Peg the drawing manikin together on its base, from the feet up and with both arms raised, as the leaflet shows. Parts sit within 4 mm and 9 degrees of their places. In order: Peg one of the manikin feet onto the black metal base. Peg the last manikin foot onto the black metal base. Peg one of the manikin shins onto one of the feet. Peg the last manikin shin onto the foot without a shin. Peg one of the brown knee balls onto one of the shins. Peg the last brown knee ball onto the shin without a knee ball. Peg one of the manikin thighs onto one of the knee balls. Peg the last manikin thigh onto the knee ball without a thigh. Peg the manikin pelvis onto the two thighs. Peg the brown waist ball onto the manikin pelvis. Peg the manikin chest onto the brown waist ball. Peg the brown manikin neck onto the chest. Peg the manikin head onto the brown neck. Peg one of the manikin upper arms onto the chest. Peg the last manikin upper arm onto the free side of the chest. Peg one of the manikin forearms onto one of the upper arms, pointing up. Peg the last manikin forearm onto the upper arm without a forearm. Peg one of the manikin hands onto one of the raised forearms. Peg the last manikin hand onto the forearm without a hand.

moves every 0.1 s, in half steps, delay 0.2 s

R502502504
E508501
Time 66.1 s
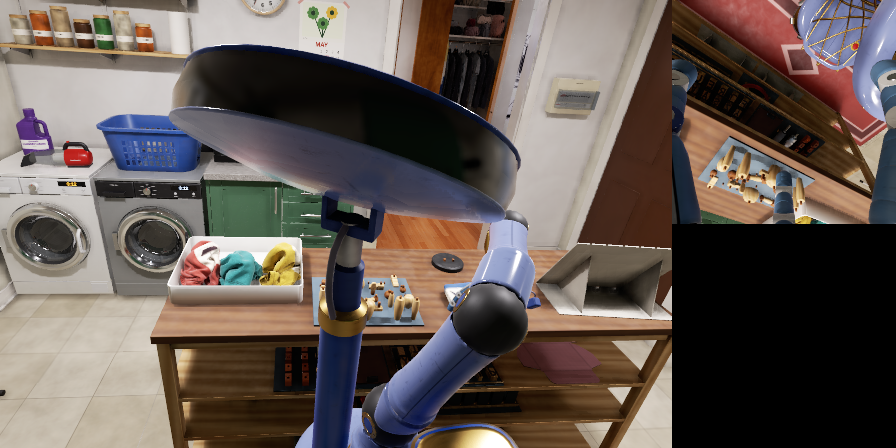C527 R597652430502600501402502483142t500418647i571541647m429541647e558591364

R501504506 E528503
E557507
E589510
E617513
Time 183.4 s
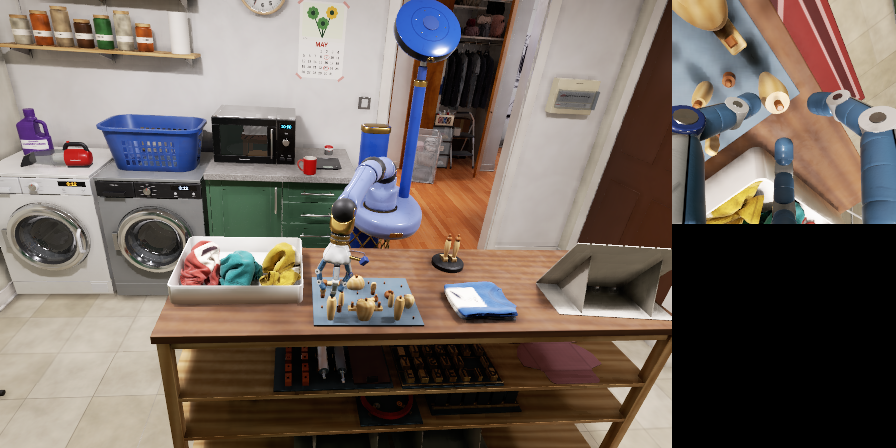C527 R513687508492597476414481452045t500470646i526515647m474515647e547618599

R500502500
R500512500
R502526500
R502542498
R500552498
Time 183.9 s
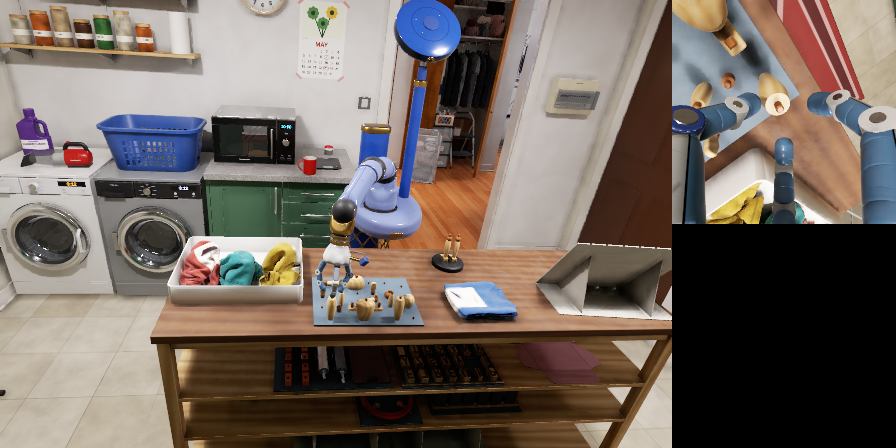C527 R513688508492597476414481452045t500470646i526515647m474515647e547618599

R500544500
R500528500
R502512500
hold
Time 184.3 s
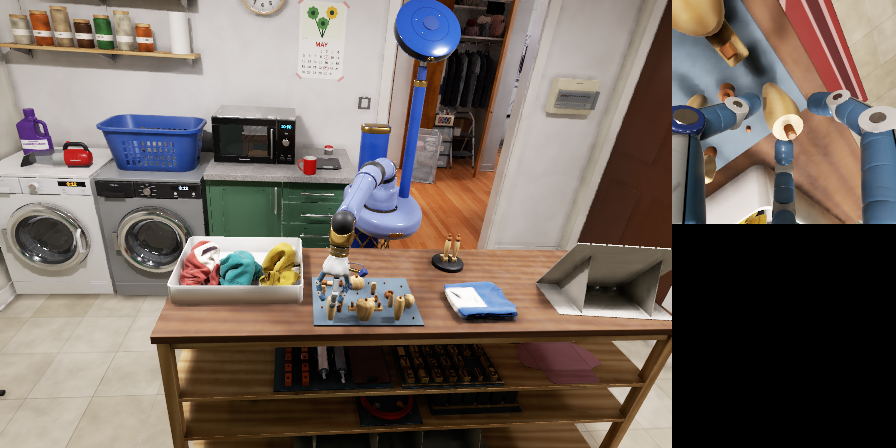C527 R513698508492597476414481452045t500470646i526515647m474515647e547622598

hold
Rt500502500i498499500m502499500
Rt500508500i493496500m507496500
Rt500501500i498499500m502499500
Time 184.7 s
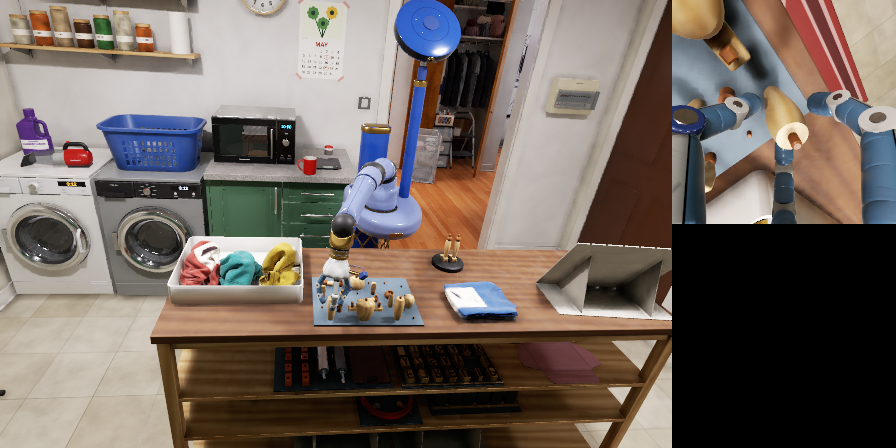C527 R514699508492597476414481452045t500470646i526515647m474515647e547622597

Rt500505499i493496498m507496498
Rt500503500i497498500m503498500
Ri496498500m504498500
Rt500504501i497499501m503499501
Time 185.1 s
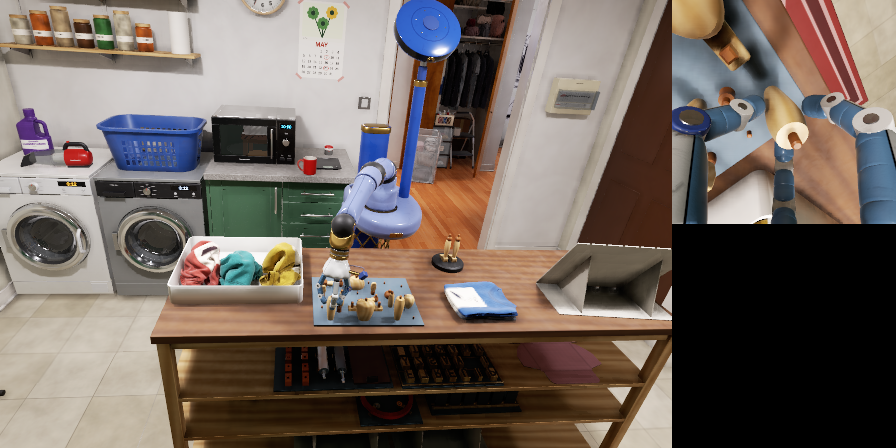C527 R514699508492597476414481452033t500475646i521512646m479512646e547622597

Rt500501499i498499499m502499499
Rt500504498i494496497m506496497
Rt500506497i491494495m508494495
Ri492495496m508495496
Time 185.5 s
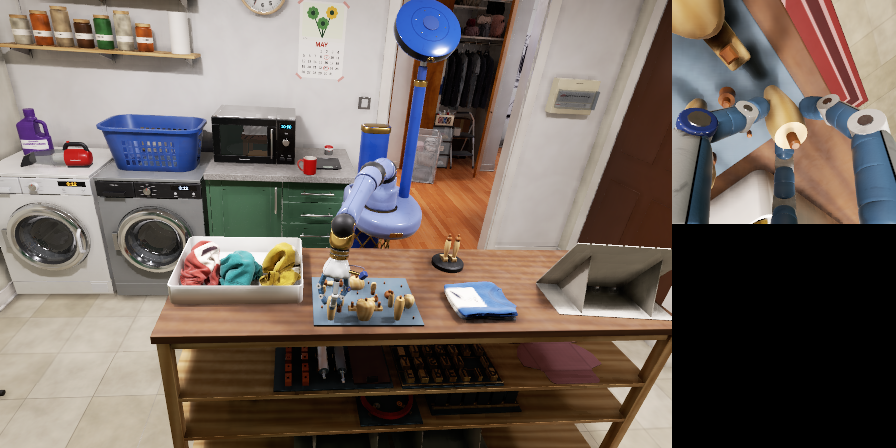C527 R514699508492597476414481452029t500477647i519511647m481511647e547622597

R500496500t500507498i491496497m508495497
R500490500t500507497m508496497
R500484500
R500480500
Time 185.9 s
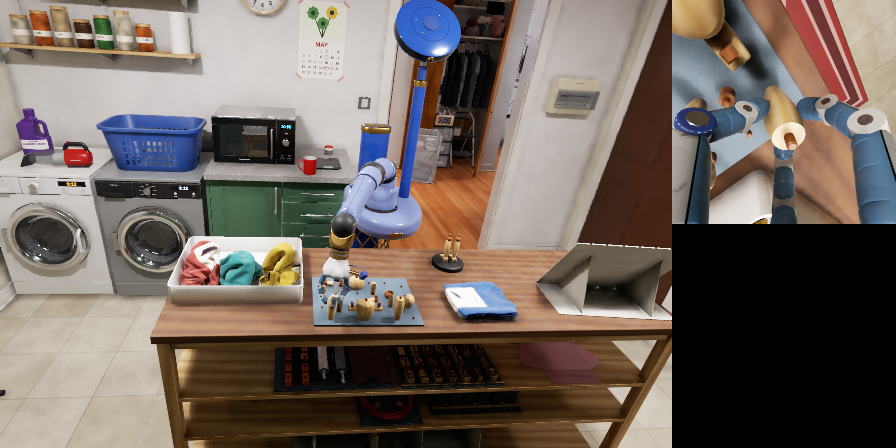C527 R514699508492597476414481452027t500478646i518510646m481510646e547622597

R498470500
R498460502
R500462502
R502468500
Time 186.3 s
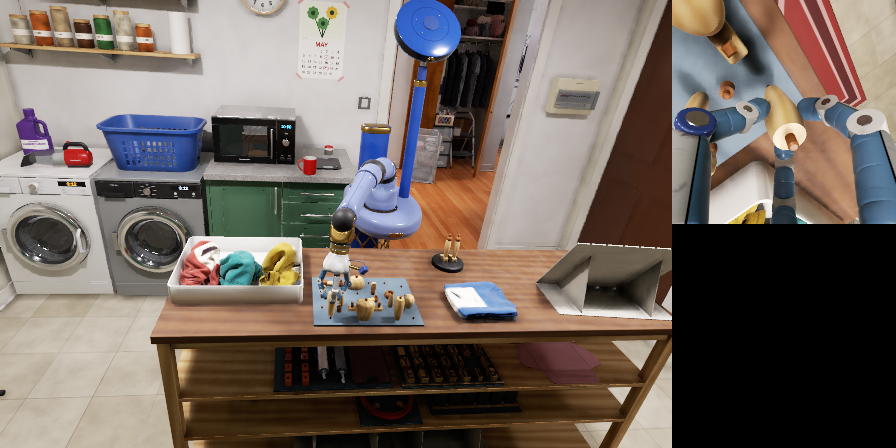C527 R513693508492597476414481452027t500478646i518511646m482511646e547620598

R502482500
hold
hold
R500486500
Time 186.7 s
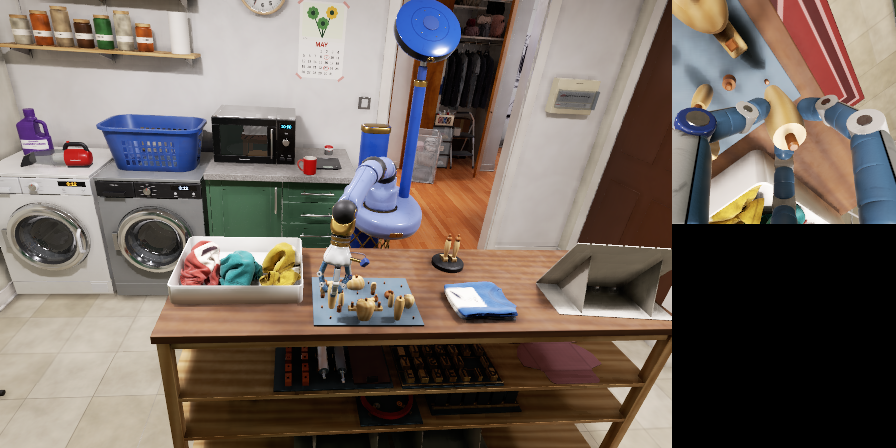C527 R514688508492597476414481452027t500478646i518511646m482511646e547618599

R500472502
R509464509
R520464517500498500500t500506498i492495496m508495496
R537472527
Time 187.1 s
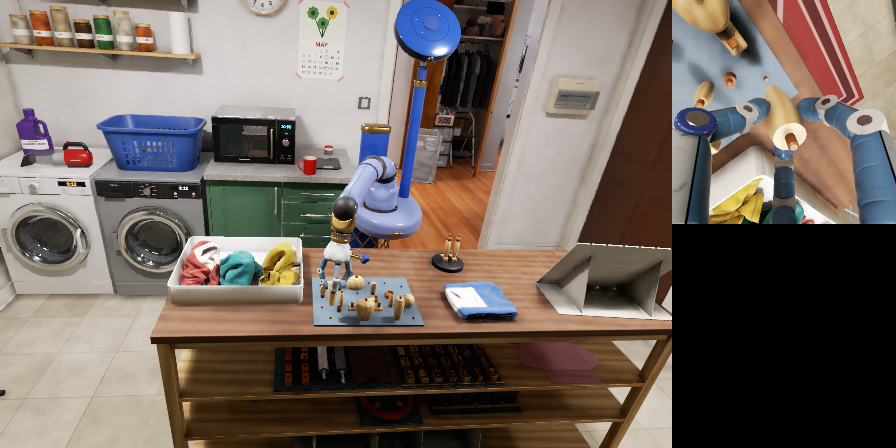C527 R514684509492597476414481452027t500478646i518511646m482511646e547617599

R551482538500496500500
R568486548502494500500
R577486557502494500500
R580486560502494500500
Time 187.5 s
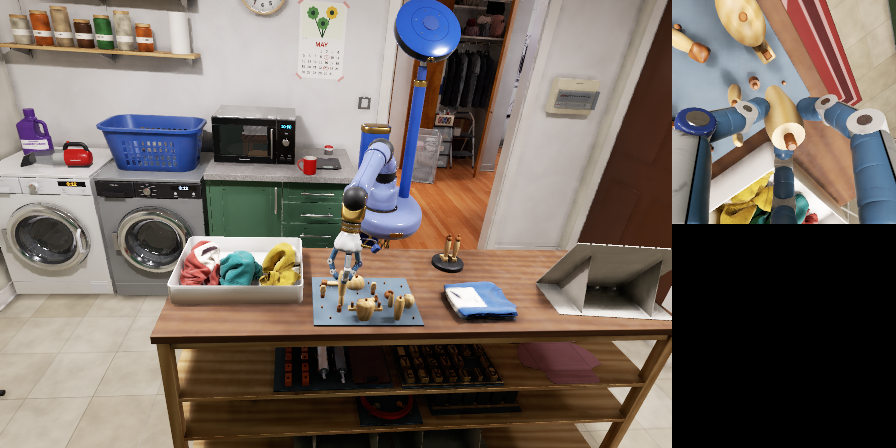C527 R523679515493597475416481450027t500478646i518510646m482510646e553602604

R584486562504494499500
R582486562504494499500
R578484560502494500500
R578482560502494500500
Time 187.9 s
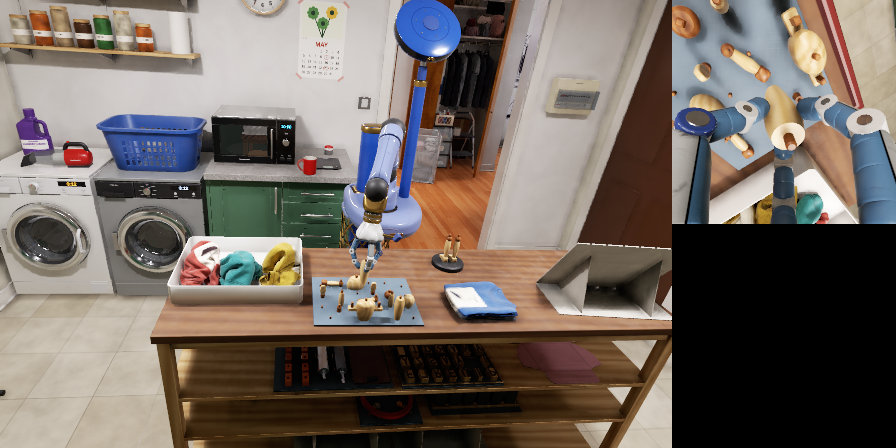C527 R542676529494597476418481446026t500478646i518510646m482510646e563586615

R578484562504492499500
R580486562504492499500
R584486560502494498500
R584484562502494498500
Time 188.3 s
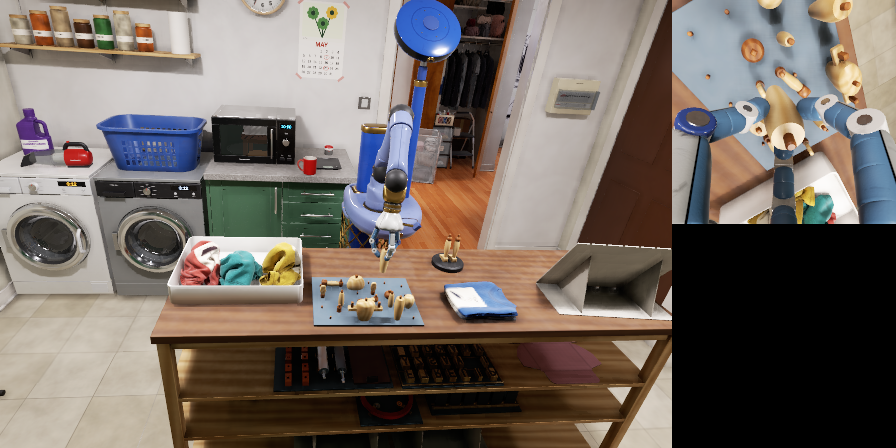C527 R559673542495597476421481441026t500478646i518510646m482510646e571575627

R580484562504494501500
R580484560504494501500
R580482560502492500500
R580482560502494498500
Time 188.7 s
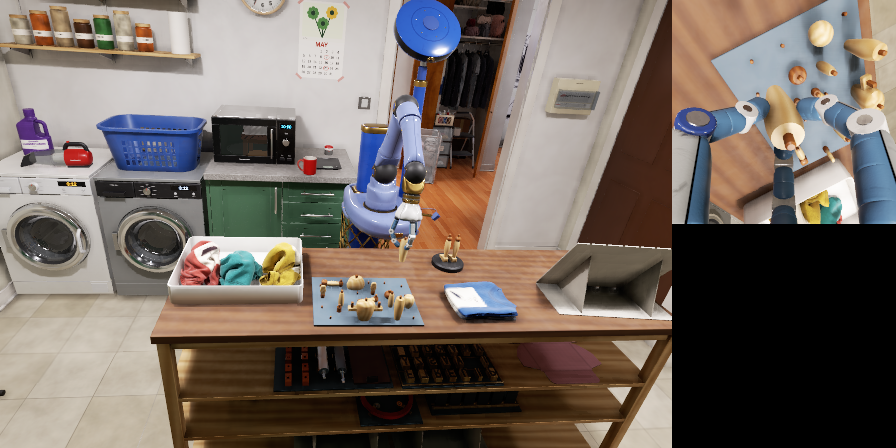C527 R578669556496597477424482437026t500478646i518510646m482510646e577568640

R580484560502494498500
R581486558502492500500
R581488558502494500500
R583488558502494498500
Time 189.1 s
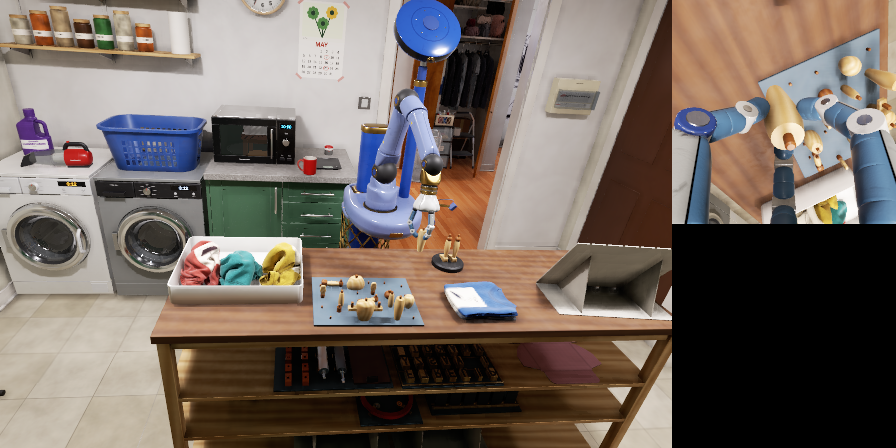C527 R596666569497597477428482433026t500478646i518510646m482510646e580564651

R583484558502492498500
R580484560502492498500
R580486562502494500500
R578486560502494500500t500507497m507495497
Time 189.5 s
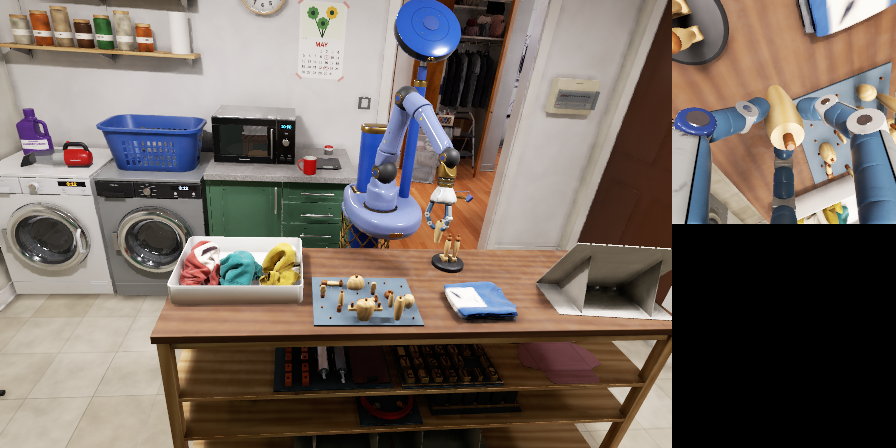C527 R614663583499597477431483429026t500478646i518510646m482510646e581562658

R577486557502494498500
R567488552502494498500
R559492543
R542504530502496500500
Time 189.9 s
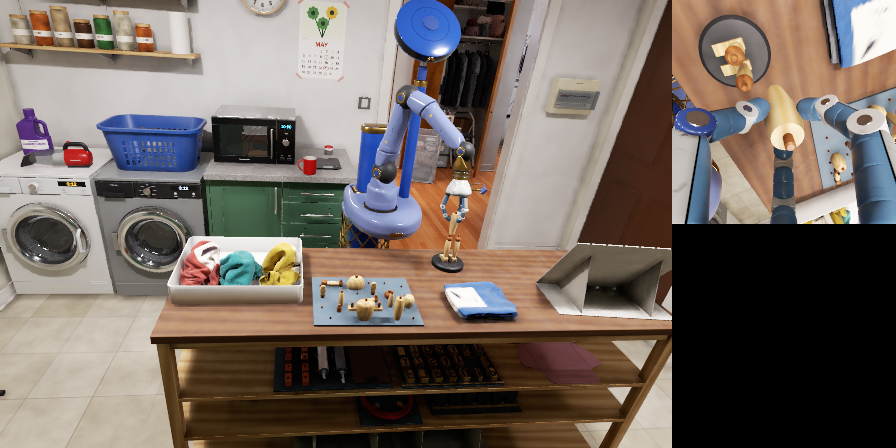C527 R632660596500597478435483426026t500478646i518510646m481510646e582562662

R527514520
R513518510
R506518503500500498500
R500512500
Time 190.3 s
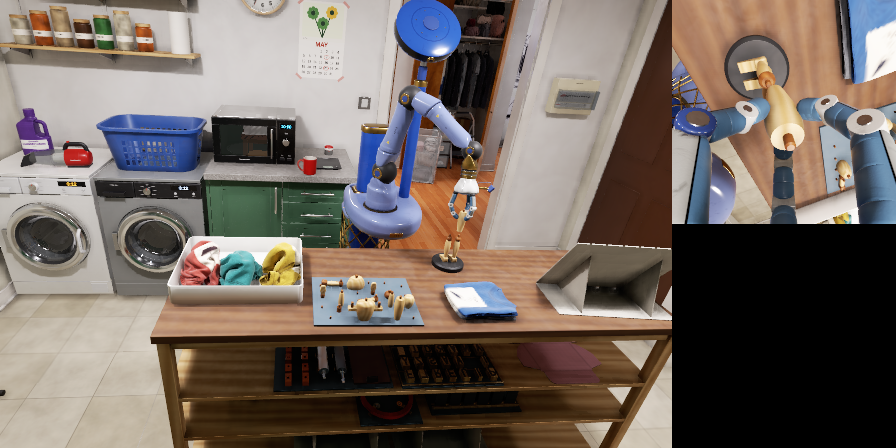C527 R640661602500598479436483425026t500478646i518510646m481510646e585562662

hold
hold
R500500500
hold
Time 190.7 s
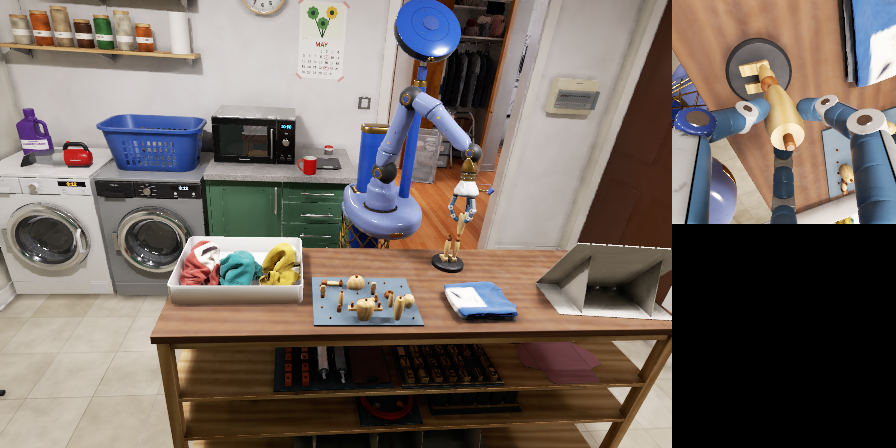C527 R640663602501598479436484425026t500478646i518510646m481510646e586563661

R500502502502500500500
R500504502
R500506500502500500500
R500508500
R500508500
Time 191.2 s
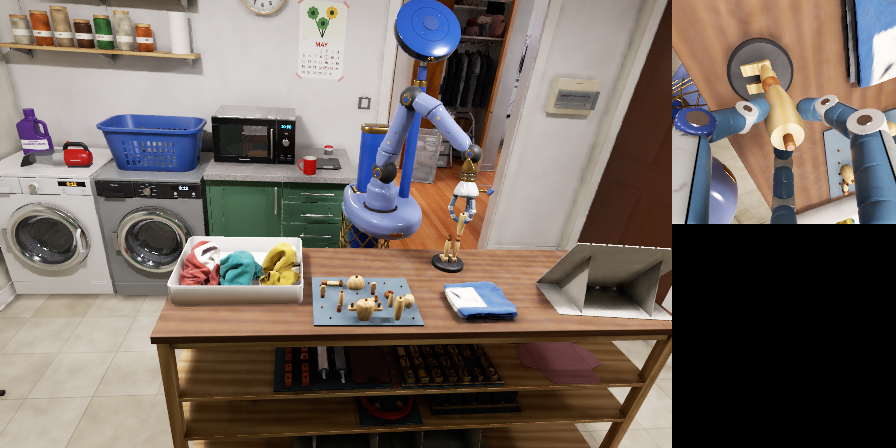C527 R640664602500598480436485425026t500478646i518510646m481510646e586563661

R500508502
R500506502
Ri493495497
hold
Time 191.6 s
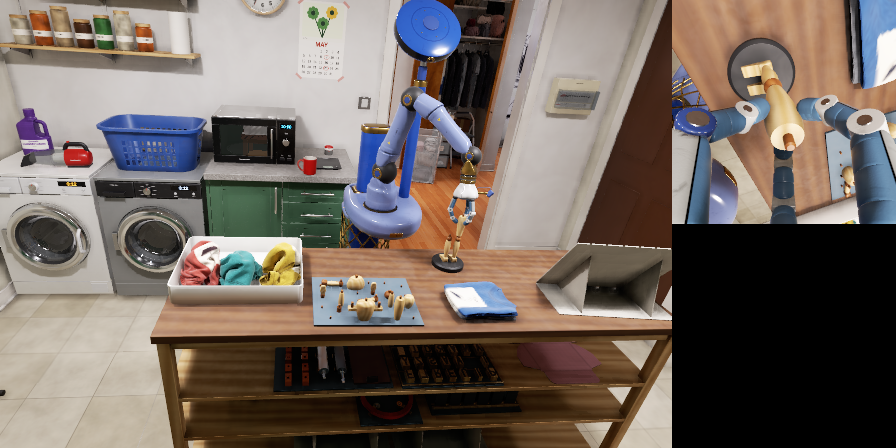C527 R640666602500598480436485424026t500478646i518510646m481510646e587563660

hold
R498504500
R498510500t500505498i495496498m506496498
R498508500t500502499i498499499m502499499
Rt500499500i501500500m499500500
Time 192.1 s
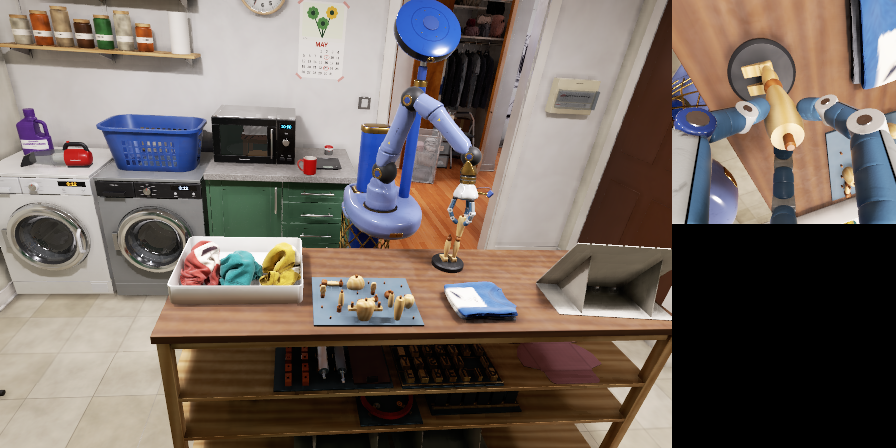C527 R640667602500598480436485424026t500478646i518510646m481510646e587563660

Rt500499500i501501500m499501500
Rt500498500i501501500m498501500
Rt500497500i502501500m498501500
Rt500496500i503502500m496502500
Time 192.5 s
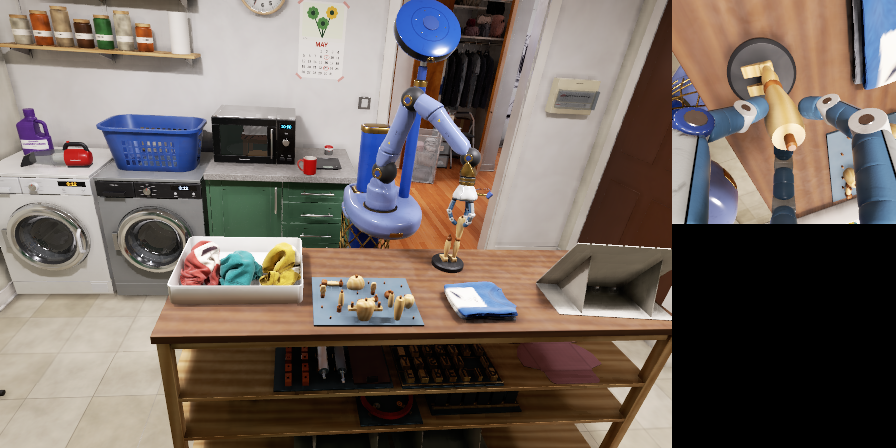C527 R640668602500598480436485424030t500477646i520511646m480511646e587563660

Ri504502500
Rt500497500i504502500m497502500
hold
hold
hold
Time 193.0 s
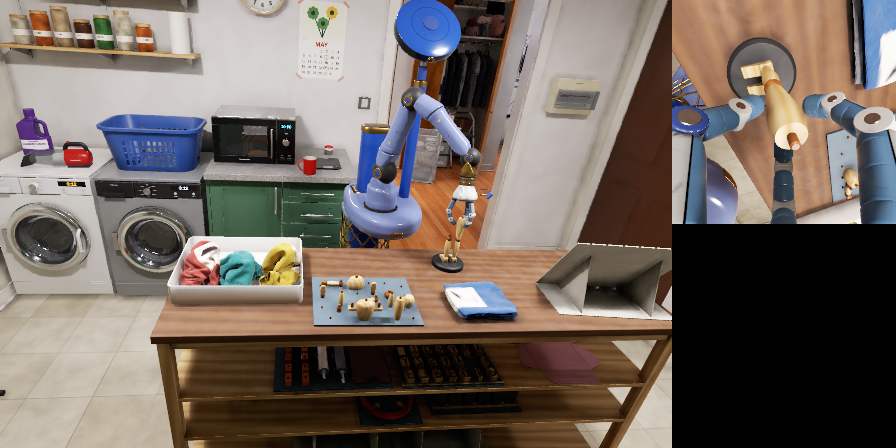C527 R640668602500598480436485424038t500472646i523513646m476513646e587563660

hold
R500484500
R500464500
R498442500
R493430495500498502500t500498500i502501500m498501500
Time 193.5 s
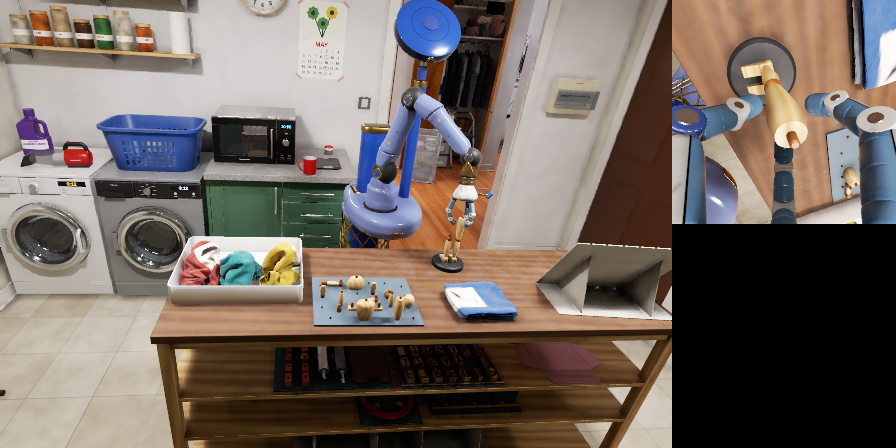C527 R640666602500598480436485424041t500471646i525514646m476514646e587563660

R483434479501494504500
R473450464503490505500
R463474448503488505500
R453494435501486504500
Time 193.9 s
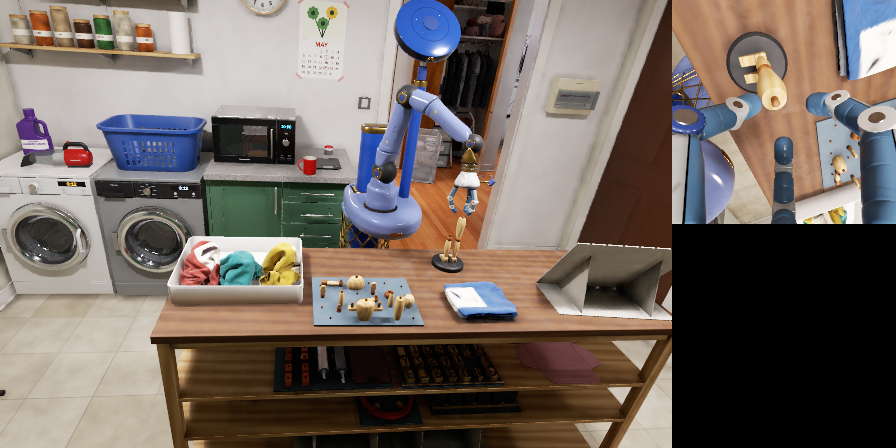C527 R638653601500598480438484423044t500470646i526515646m474514646e583562664

R444506425501486504500
R439512419503486505500
R437516416503484505500
R437518416503482505500
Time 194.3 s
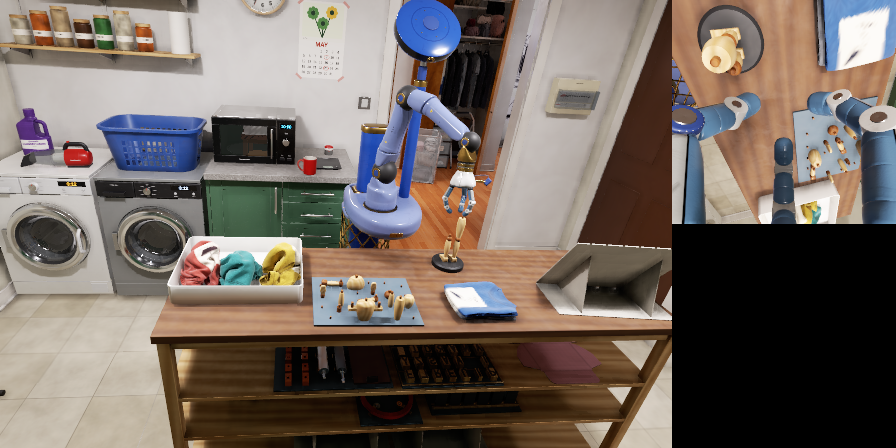C527 R628650587499598483447484417045t500469646i527515646m474515646e583562660

R437518418501484504500
R439520421501484504500
R439524419501484504500
R439528419501484504500
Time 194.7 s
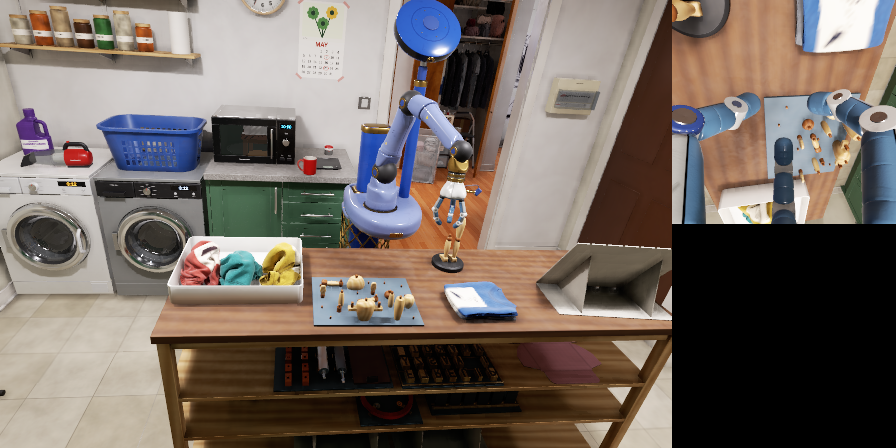C527 R614654568498599486459486410045t500469646i527515646m474515646e584566648

R439530421501484504500
R438534423503484505500
R440536425503482505500
R442536423501482504500
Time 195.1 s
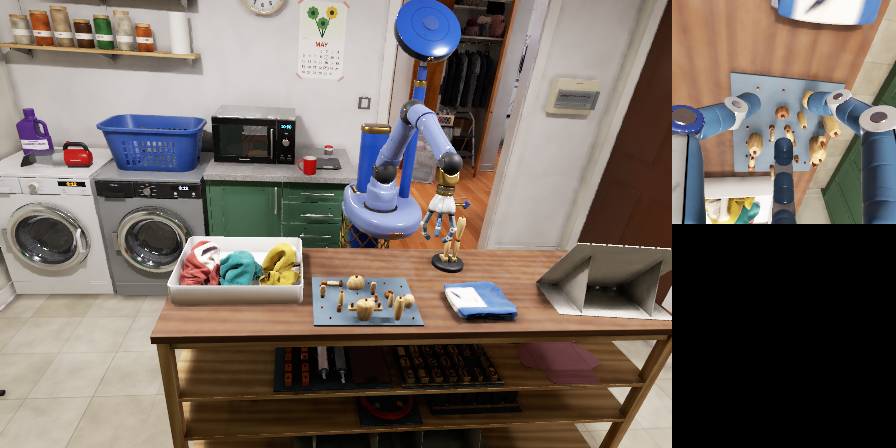C527 R600660551496599488471487405045t500469646i527515646m474515646e584572633

R440538425501484504500
R440540425501484504500
R440542423501484504500
R442542425502484502500
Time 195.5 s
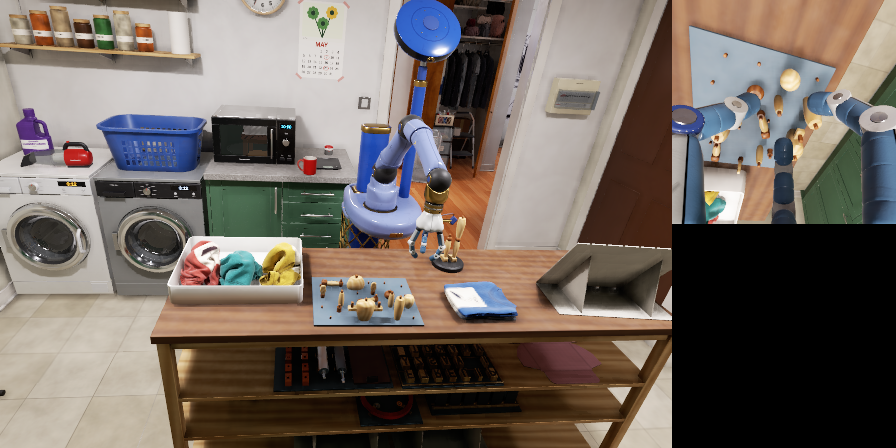C527 R586668534495599491484490402045t500469646i527515646m474515646e580584617

R447540432502486502500
R456534443502488502500
R471536460500492502500
R484538473498496502500
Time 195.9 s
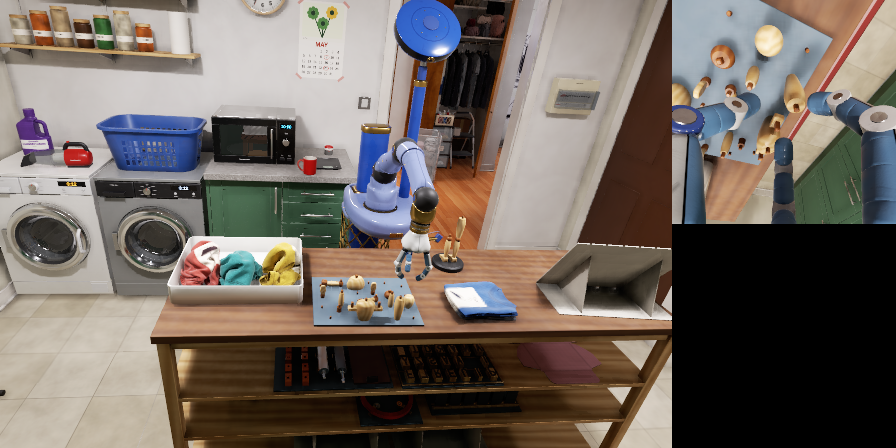C527 R573677518494600494496493400045t500469646i527515646m474515646e574603602

R492534487498498502500
R499526496
R500512498
hold
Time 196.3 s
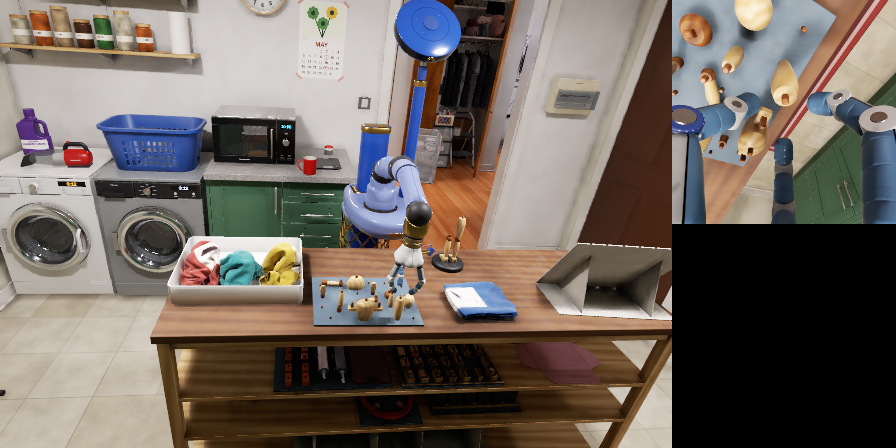C527 R568685511493600494501494400045t500469646i527515646m474515646e572615596

R500500500
hold
R500502500
R502512500
R502526502
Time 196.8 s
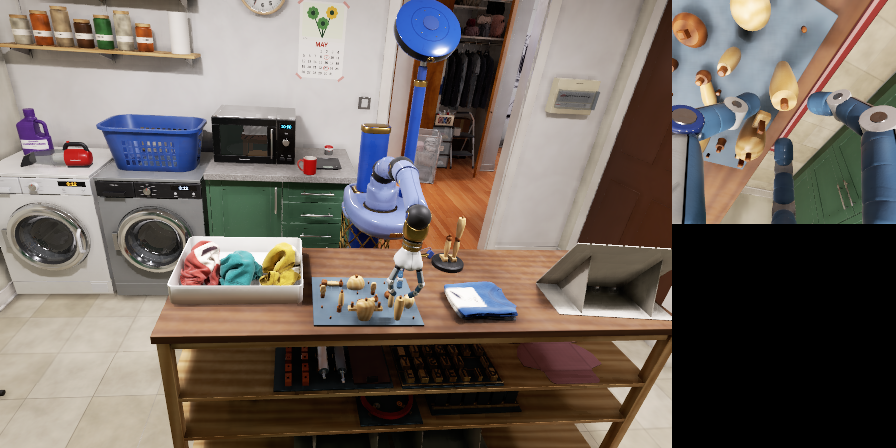C527 R568687511493599493501493400045t500469646i527515646m474515646e572616596

R500542502
R500552502
R500542500
R500524500
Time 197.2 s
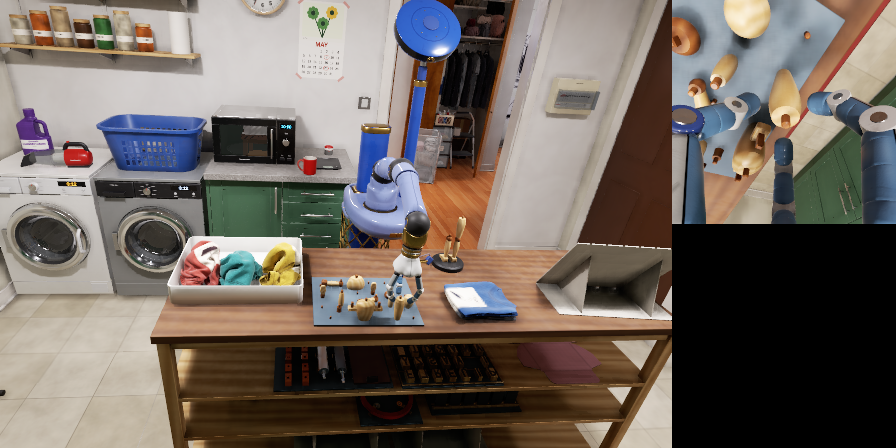C527 R568694511493599493501493400045t500469646i527515646m474515646e572617596

R500510500
hold
hold
Rt500502500i498499500m502499500
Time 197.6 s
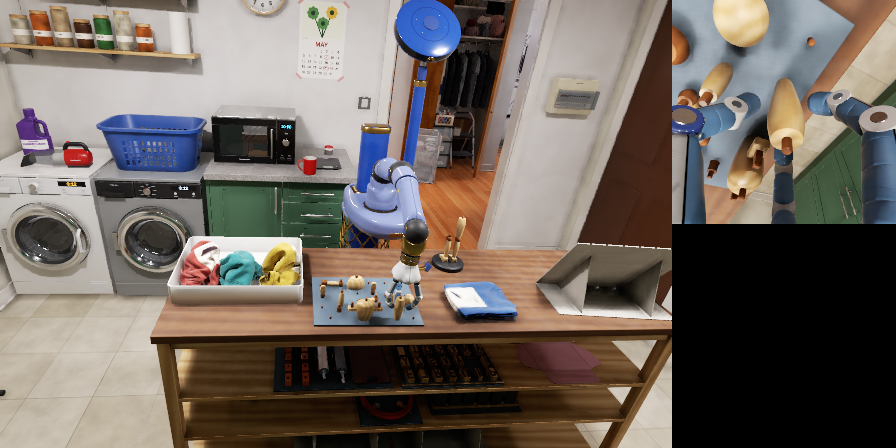C527 R568699511493599493501493400045t500469646i527515646m474515646e572619595

Rt500507500i493497500m507497500
Rt500503500i498499500m502500500
Rt500503499i495497498m505497498
Rt500501500i499499500m501499500
Rt500503501i497498501m503498501
hold
Rt500504501i497498501m503498501
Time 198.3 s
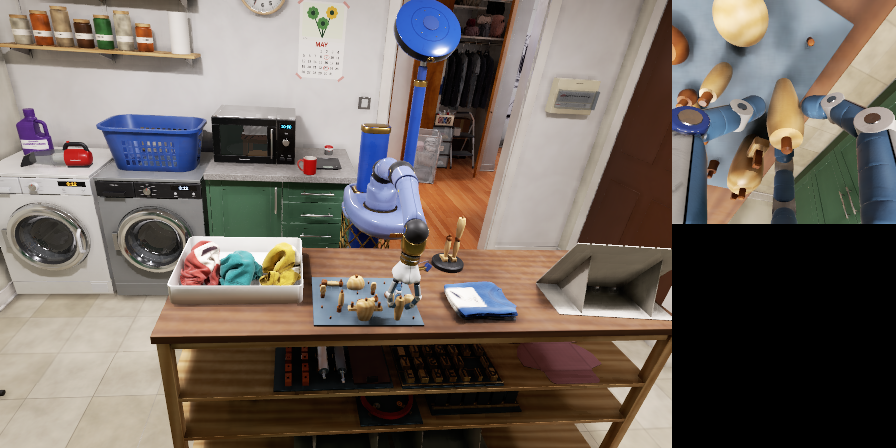C527 R568699511493599493501493400034t500474646i522512645m479512645e572619595

Rt500502499i497499499m502499499
Rt500504498i494497497m506497497
Rt500506497i490495495m509495495
R500496500i491495496
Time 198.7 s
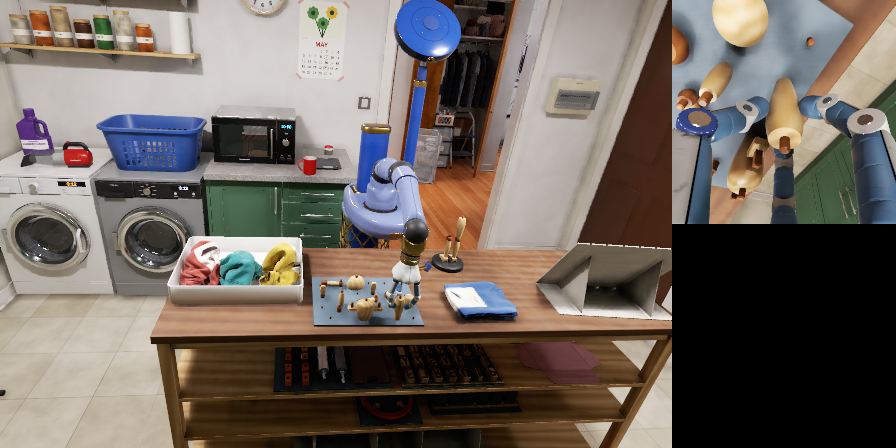C527 R568699511493599493501493400029t500478647i520511647m480511647e572619595

R500492500
R500488500m507496497
R500482500
R500470500
